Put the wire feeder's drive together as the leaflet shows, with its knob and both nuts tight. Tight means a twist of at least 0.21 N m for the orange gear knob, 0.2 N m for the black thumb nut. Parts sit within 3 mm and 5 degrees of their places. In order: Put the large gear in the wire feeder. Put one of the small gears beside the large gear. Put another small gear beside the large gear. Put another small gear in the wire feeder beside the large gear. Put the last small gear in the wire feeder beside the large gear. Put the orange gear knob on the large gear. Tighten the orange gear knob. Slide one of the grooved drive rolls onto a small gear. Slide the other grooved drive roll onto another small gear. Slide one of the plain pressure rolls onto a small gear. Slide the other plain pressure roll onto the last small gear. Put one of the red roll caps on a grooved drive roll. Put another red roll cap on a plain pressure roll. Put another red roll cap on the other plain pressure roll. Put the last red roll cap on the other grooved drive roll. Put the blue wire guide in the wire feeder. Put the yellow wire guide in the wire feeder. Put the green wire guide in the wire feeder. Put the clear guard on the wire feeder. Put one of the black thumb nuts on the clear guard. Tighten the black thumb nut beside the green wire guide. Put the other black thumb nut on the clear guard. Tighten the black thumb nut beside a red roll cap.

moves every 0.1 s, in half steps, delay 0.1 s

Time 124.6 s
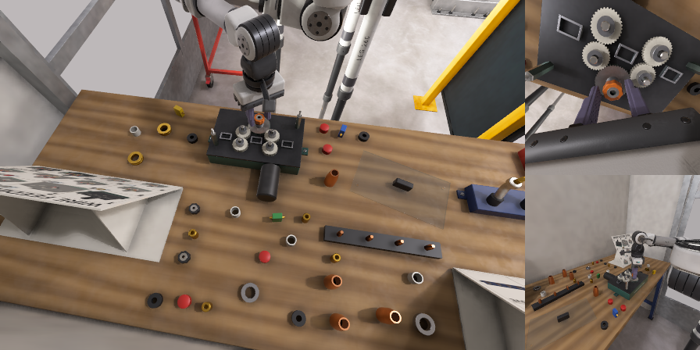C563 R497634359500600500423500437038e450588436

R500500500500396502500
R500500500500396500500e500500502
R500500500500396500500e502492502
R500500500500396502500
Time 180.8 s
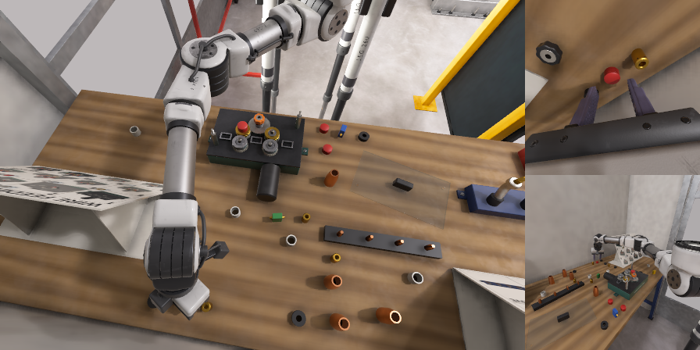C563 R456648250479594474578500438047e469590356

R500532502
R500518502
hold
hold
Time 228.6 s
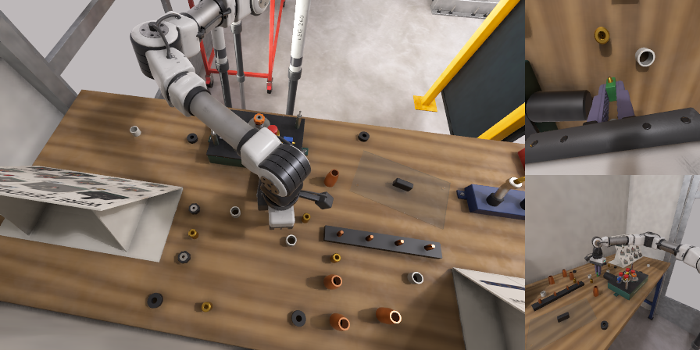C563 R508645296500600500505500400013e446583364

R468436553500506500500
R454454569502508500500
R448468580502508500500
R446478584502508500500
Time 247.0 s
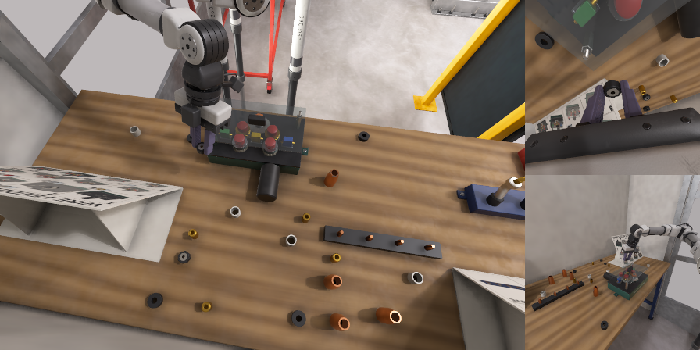C563 R464623332482594470585499448026e408570410

R518464566502476502500
R511494546502486500500
R507520524
R502520510
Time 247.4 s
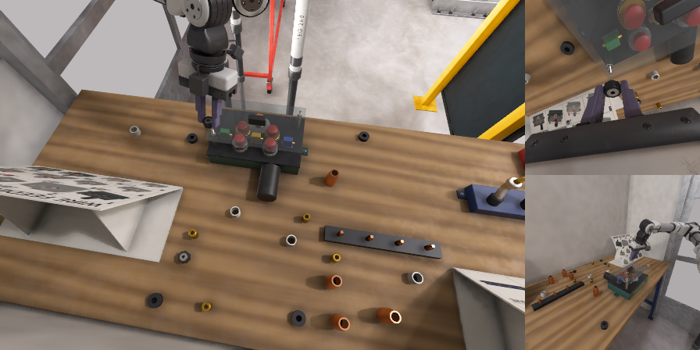C563 R468619344486594468592500460026e406569420

hold
R500500500
hold
hold
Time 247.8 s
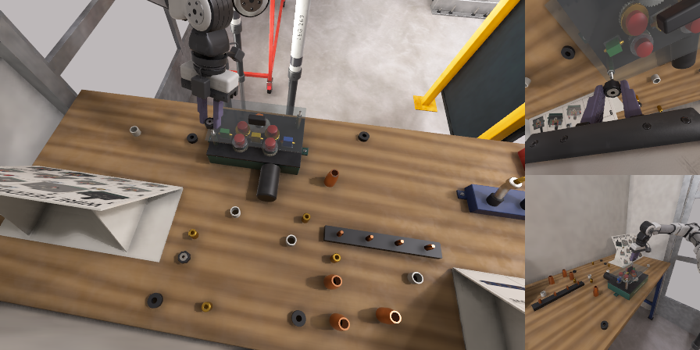C563 R468620344486594469592500460026e405569420

hold
R500502500
R500506498
R500510498
R500510498
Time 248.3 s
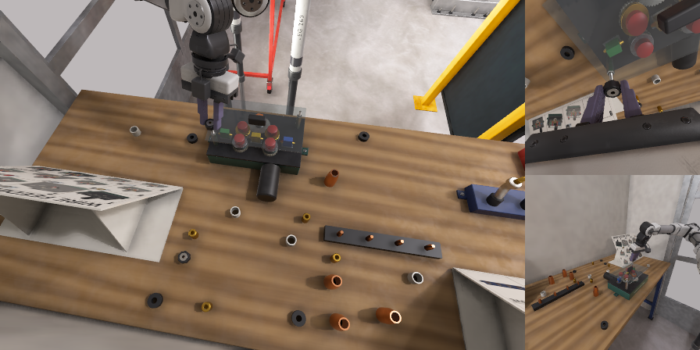C563 R468621344486594469592500460026e405569420

R500510500
R500510500
R498510500
R498512500
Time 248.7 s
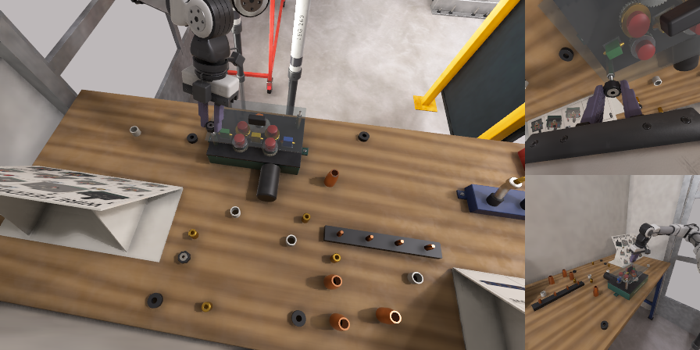C563 R468623344486594469592500460026e405570420

R498516500
R500512500
hold
R498506498
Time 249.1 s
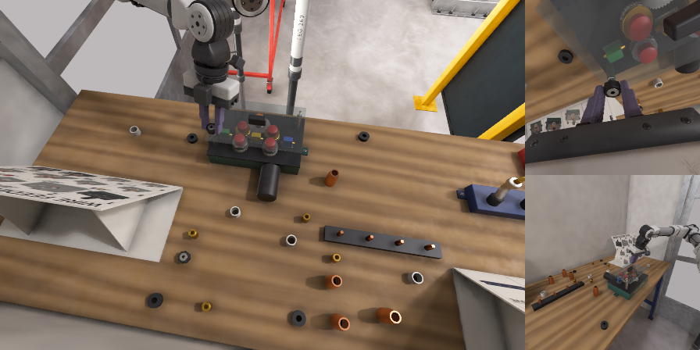C563 R468625344486594468592500460025e405571420

hold
hold
R500500500
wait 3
R500500498500500500511
hold
hold
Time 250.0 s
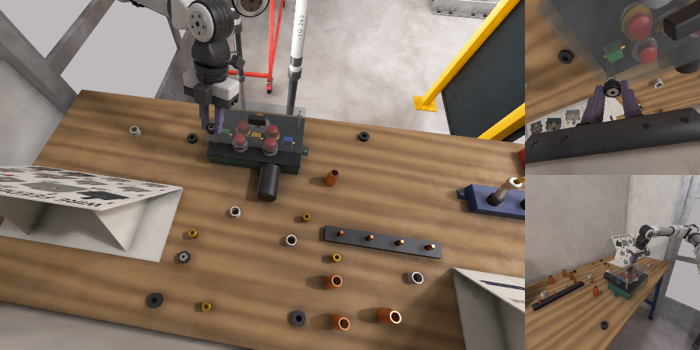C563 R468625344486594469592500460025e405571420

hold
R500502500
hold
R500502500504500498500
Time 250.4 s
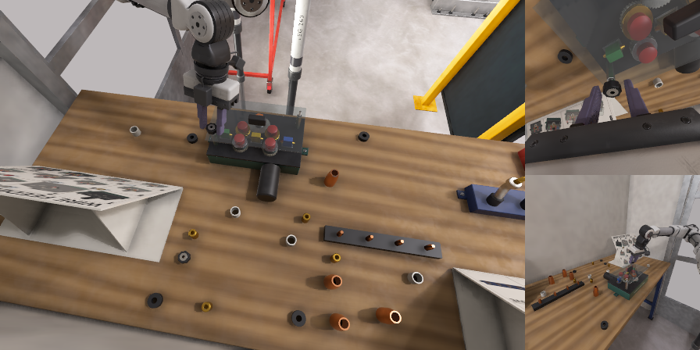C563 R468625344486594469592500460036e405571420

R500504500516500494500
R498506500524500489500
R500506500528500487500
R500502500528500487500
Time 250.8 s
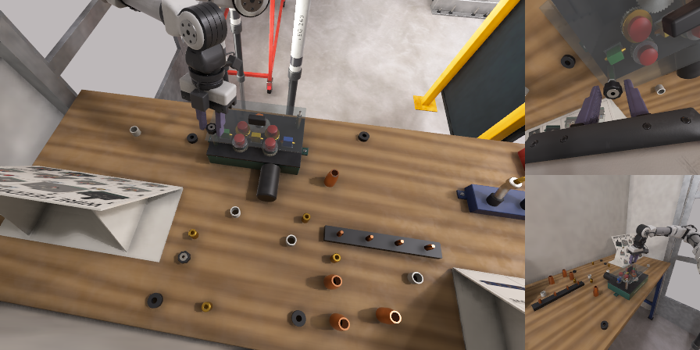C563 R467626344493598483592500460036e405573416

R500500500528500487500
R500502500524500489500
R500502500514500496500
hold
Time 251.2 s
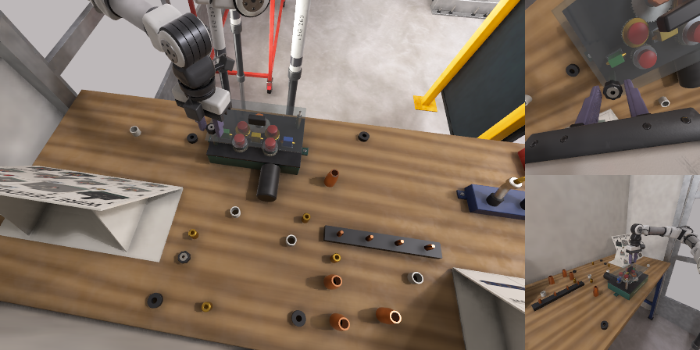C563 R467626344500600500592500460036e407574412

hold
R500500500500500500479
hold
hold
hold
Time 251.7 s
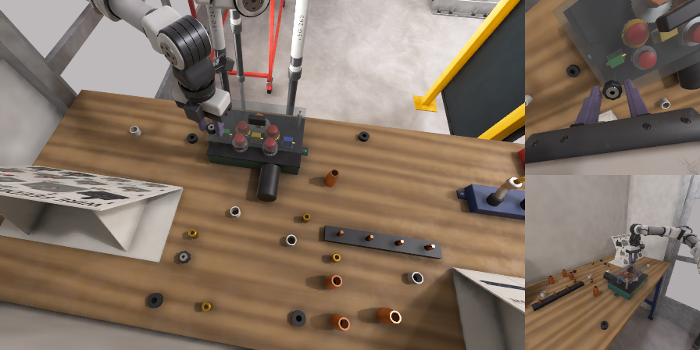C563 R467626344500600500592500460036e407574411

hold
hold
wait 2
R500500500500544500500
R500500500500588500500
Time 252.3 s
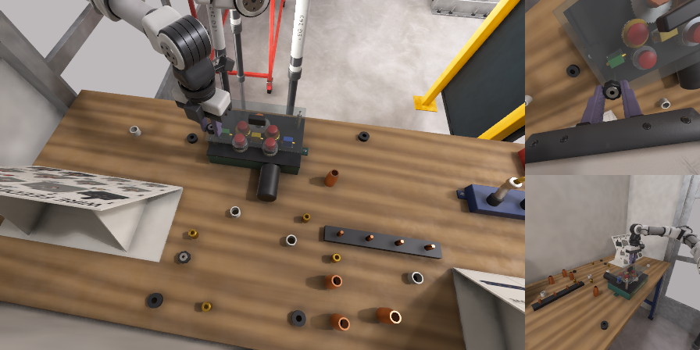C563 R467626344500600500592500460025e407574411

R500500500500604498500
R500500498500606498500
R502500498500606500500
R502500498500606500500e502490502
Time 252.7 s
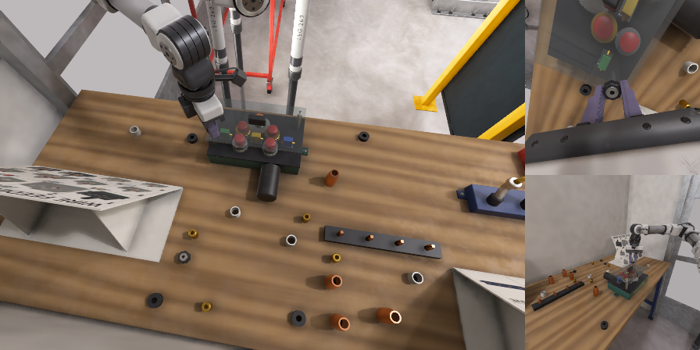C563 R467626344500600500542500409025e408568413

R502500498498606498500e500502500
R502500496498606498500e502494502
R502500496500606498500e500504498
R502500496498606498500
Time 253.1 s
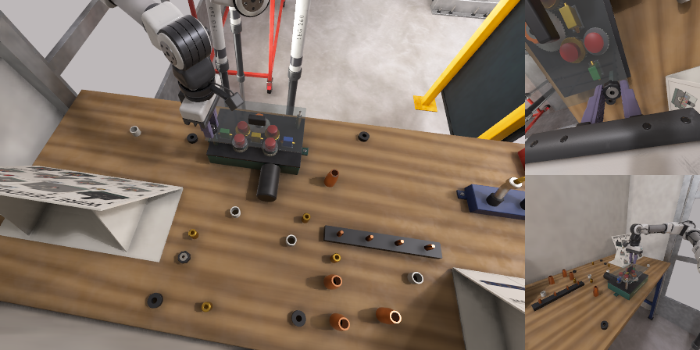C563 R467626345500600501465500406025e409565414

R502500494498606498500e498508498
R502500494498606500500e498508496
R502500494498606498500e500498500
R500500494498606498500e498504500
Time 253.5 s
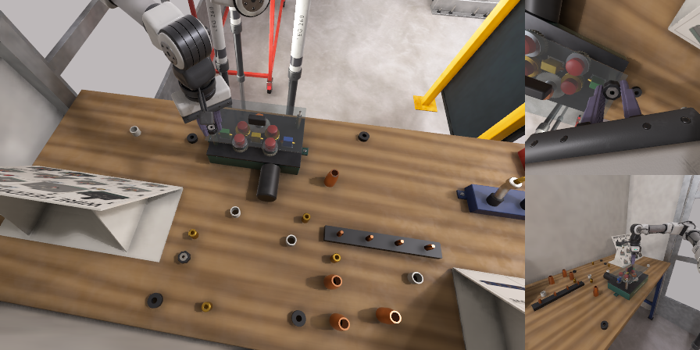C563 R467626345500600501405500469025e409565414

R500500494498606500500
R500500494498606500500e500500500
R500500494498606498500e498508500
R498500494498606498500e500502500
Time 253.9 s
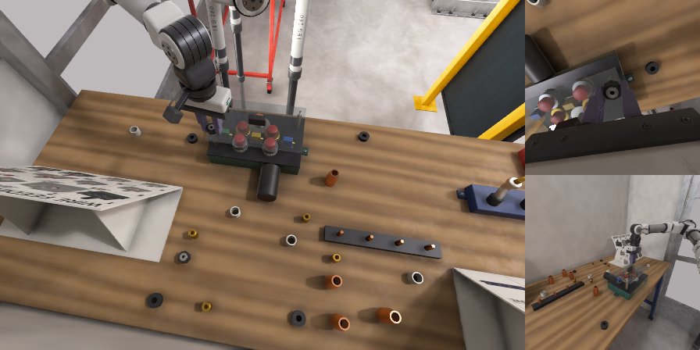C563 R468626345500600500411500546025e409566414

R498500494500606500500e498506498
R498500494500606500500e500500500
R498500494498606500500e498510498
R496500494498606500500e498504500
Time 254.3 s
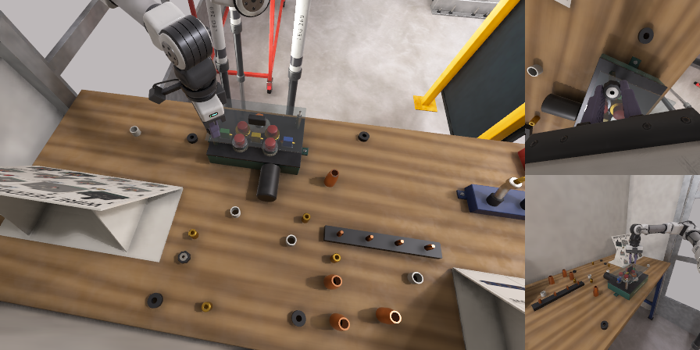C563 R468626345500600501470499595025e409566413

R496500496500606498500
R496500496498600500511
R496500496498562500500
R496500498500522500500
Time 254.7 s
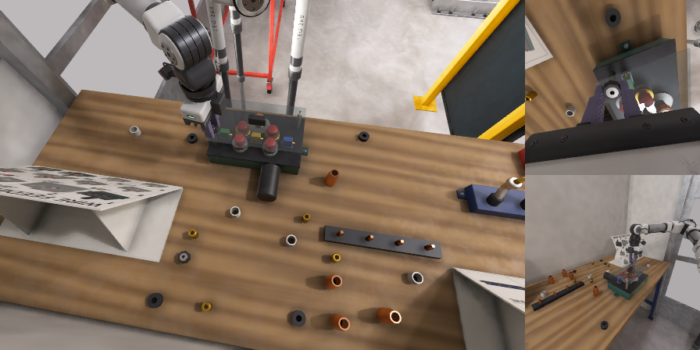C563 R468626344500600500542500591025e410561414

hold
R500500498
hold
hold
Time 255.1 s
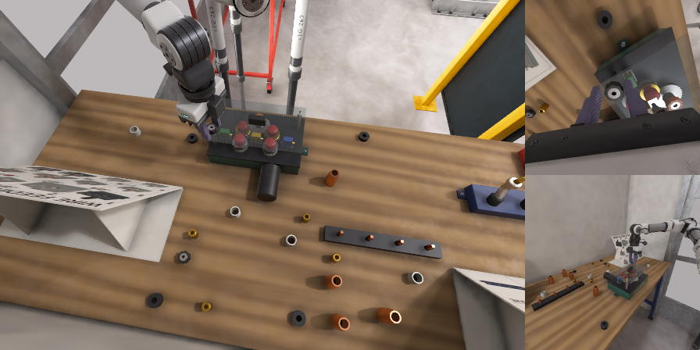C563 R467626344500600500546500589036e410561414

hold
R500500502500458500500
R500500502498414500500
R500500500498396500500e488544490
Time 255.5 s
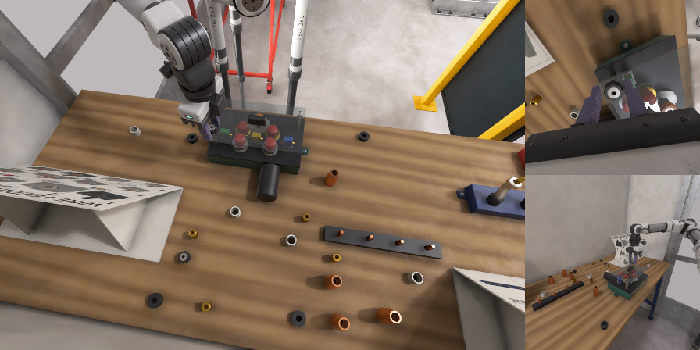C563 R467626344500600500516500599036e409564414

R500500500500396502500
R500502500500396502500
R500500500500394500500
R500500500500394500500
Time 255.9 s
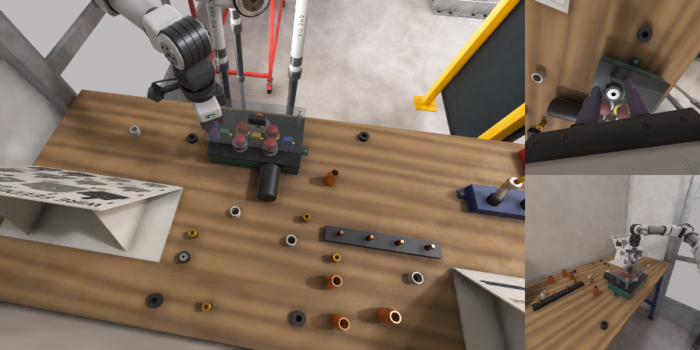C563 R467626344500600500450500586036e407571412

R498500500498396502500
R500500500498396502500
R500500500500396500500
R500500500500396500500e498534490
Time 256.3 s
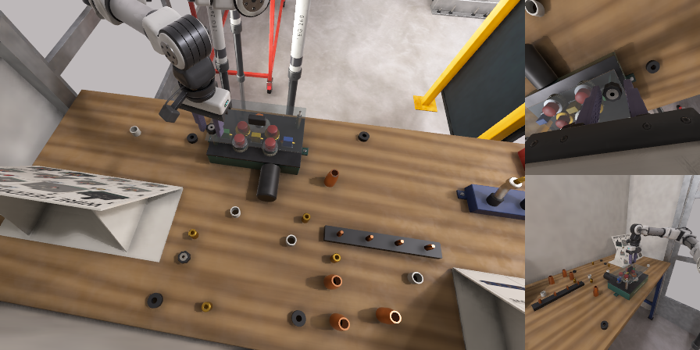C563 R467626344500600500401500516036e406579411

R500500500500396502500
R500500500500396502500e500498500
R500500500500396500500e500490504
R500500500500396500500
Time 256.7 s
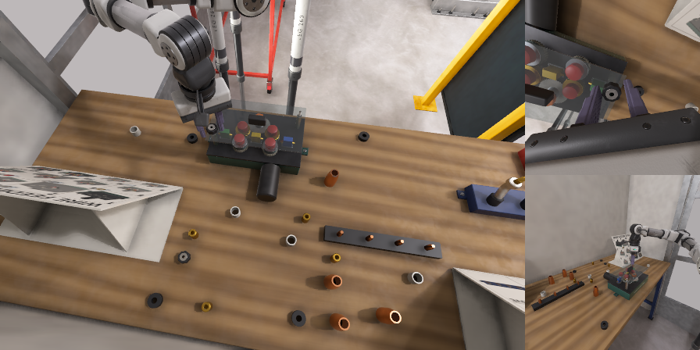C563 R467626344500600500419500442036e406581410

R500500500500396500500e500500500
R500502498500396500500e500488504
R500500500498394500500
R500500500498394500500
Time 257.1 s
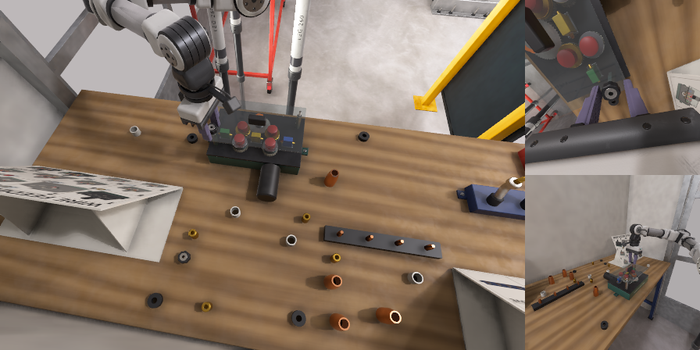C563 R468626344500600500484500401036e406581410

R500500500500396502500e500496500
R500500500500396502500e502484502
R500500500500396502500
R500500500500396500500e500500500
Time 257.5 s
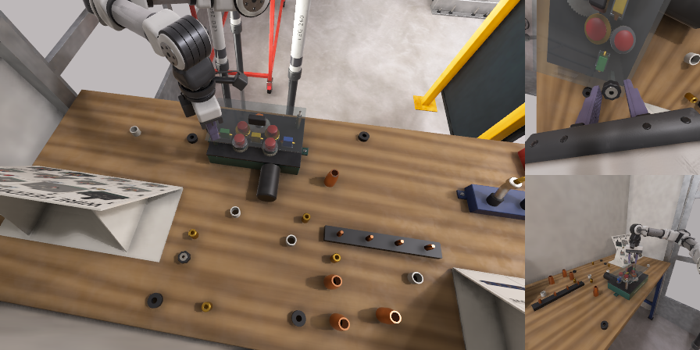C563 R467626344500600500559500419036e406582410

R500500500500396500500e500488504
R500500500500396500500
R500500500500394500500
R500500500500394502500e500492502
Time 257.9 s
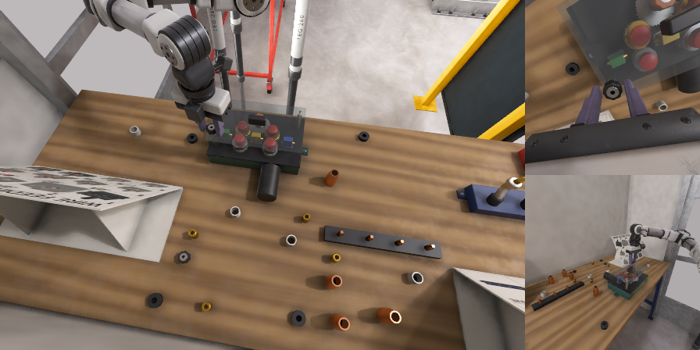C563 R468626344500600500599500484036e406583409

R500500500498404502500e500482506
R500498500498440500500
R500500500500478500500
hold
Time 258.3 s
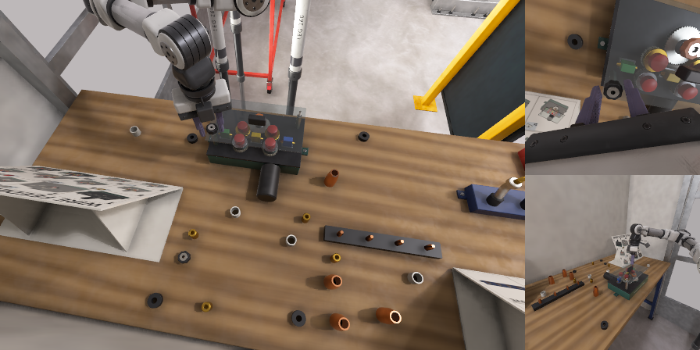C563 R467626344500600499595500530036e406581410

R500500500500500500479
hold
hold
hold
hold
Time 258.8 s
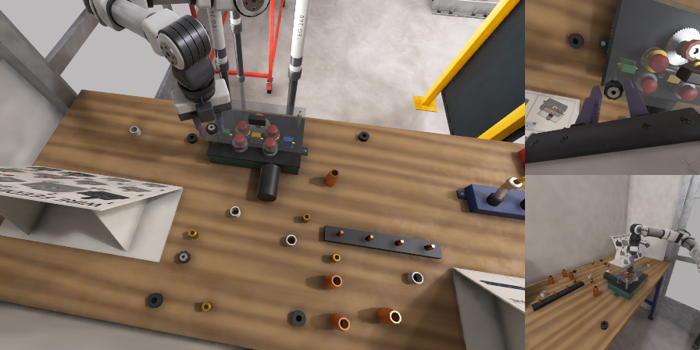C563 R467626344500600500595500531032e406581410

hold
hold
hold
R498500500500544500500
R498500500500588500500
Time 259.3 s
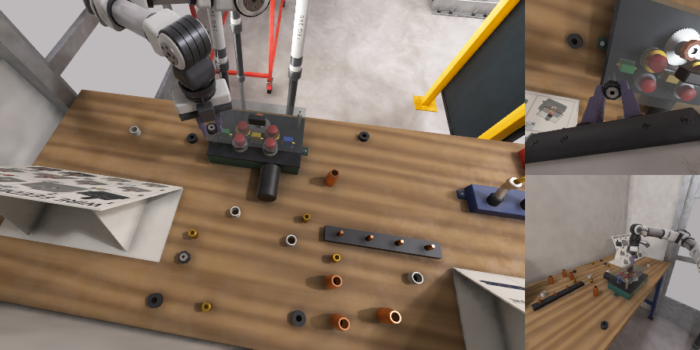C563 R468626344500600500598500519025e406580410

R498500500502604500500
R498500500502606500500
R498500500502606498500
R500500498500606498500
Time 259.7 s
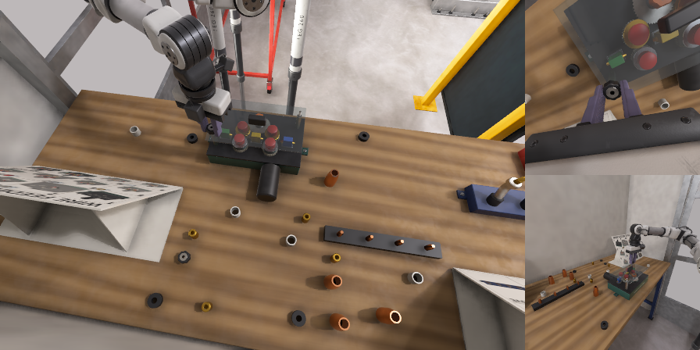C563 R467626344500600500583500444025e407574412

R500500498500604498500
R500500498500604498500
R502500498500606498500
R502500498500606498500e504484504
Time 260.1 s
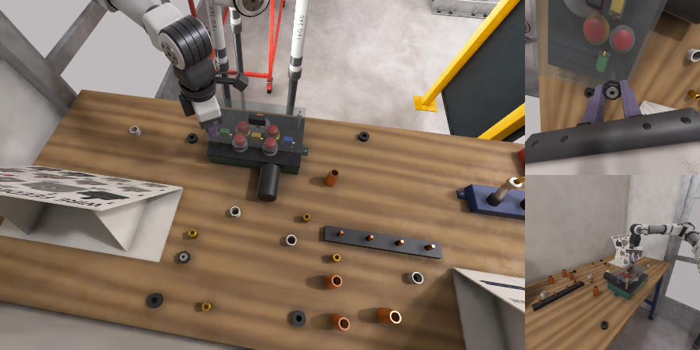C563 R467626344499600500519500402025e408566413

R502500498500604498500e500498502
R502500496500604498500
R502500496498604498500e498504500
R502500496498604498500
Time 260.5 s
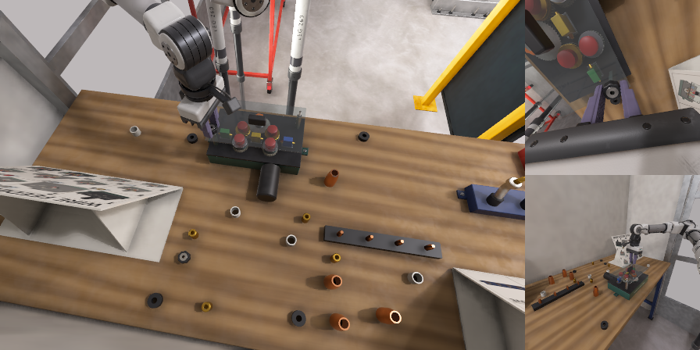C563 R467626345499600501444500417025e409565413

R502500494498604498500e496508500
R502500494498606498500e496512498
R502500494498606498500
R500500494498604498500e498504502
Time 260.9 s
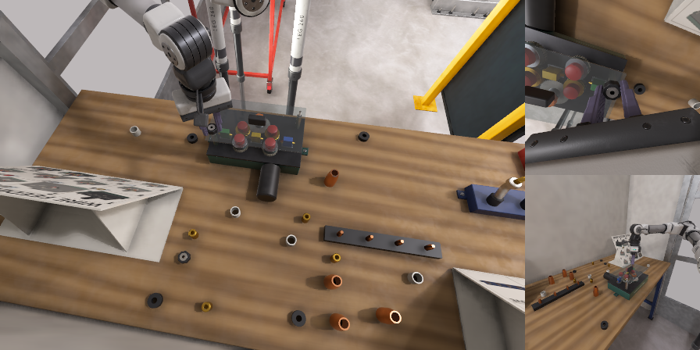C563 R467626345499600501402500481025e409565413

R500500494498604498500e498504502
R500500494498606498500e496510500
R500500494498606500500e496508500
R498500494498604500500
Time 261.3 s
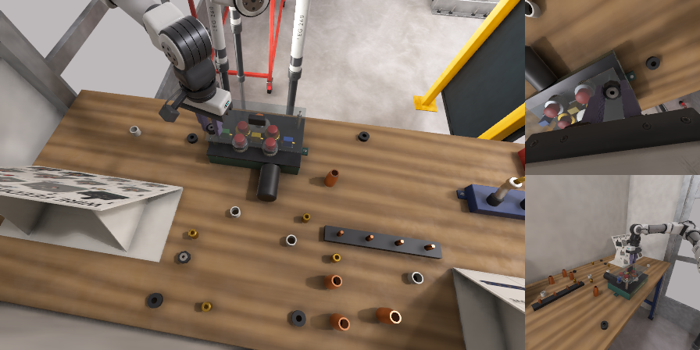C563 R468627345500600501417499556025e409566413

R498500494498604500500e498502502
R498500494498606500500e498504500
R498500494498606500500e500494502
R498500496498604500500e498504500
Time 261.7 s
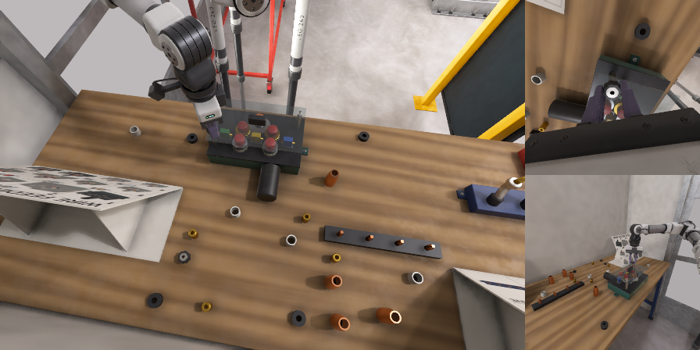C563 R468627345500600501481499598025e409565413

R496500496498604500500
R496500496498598500511e506480506
R498500496498562500500
R498500496498522500500
